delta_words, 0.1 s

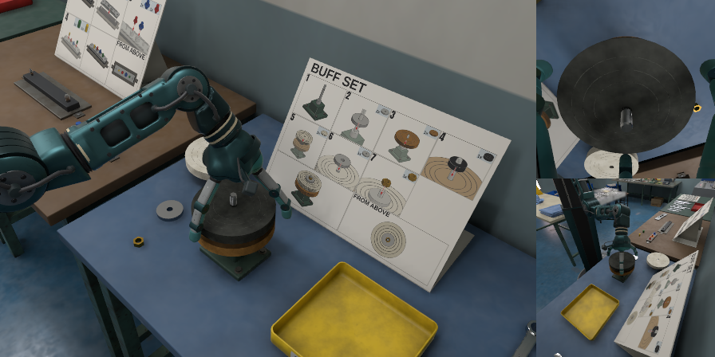R -49 601 620, 0 100 0, -99 0 17, 148, tips 0 -94 147, 82 47 146, -83 48 146. Base. Camera 726, 1 65 76, 100 -2 0

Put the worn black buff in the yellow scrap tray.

R right 0t500508505i489494506m511494507 B500500500
